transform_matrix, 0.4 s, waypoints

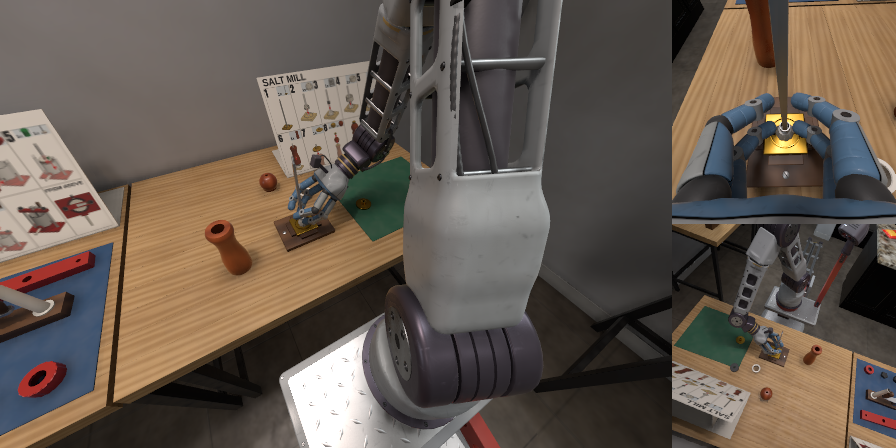R 694 44 66, 0 82 -57, 100 0 0, 17, tips 18 -18 147, 18 16 146, -18 18 147, -18 -17 147. Camera 299 153 483, 57 -31 -76, -48 -88 0
matrix: 0.003 1.000 0.001 0.694 0.573 -0.003 0.819 0.044 0.819 -0.002 -0.573 0.066; gripper: 0.017; thumb: 0.018 -0.018 0.147; index: 0.018 0.016 0.146; middle: -0.018 0.018 0.147; ring: -0.018 -0.017 0.147

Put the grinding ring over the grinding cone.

gripper: 0.033; thumb: 0.018 -0.025 0.147; index: 0.018 0.024 0.146; middle: -0.018 0.025 0.147; ring: -0.018 -0.025 0.147
